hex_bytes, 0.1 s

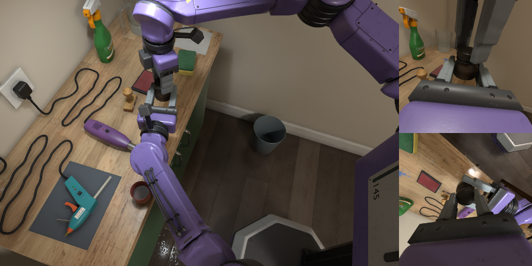R -60 543 466, 0 100 0, 48 0 -88, 41. L -59 585 474, 9 0 100, 100 0 -9, 48. Camera 730, 6 86 50, 100 -7 0

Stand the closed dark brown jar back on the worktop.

800800800800800800AC1800800800800800800959
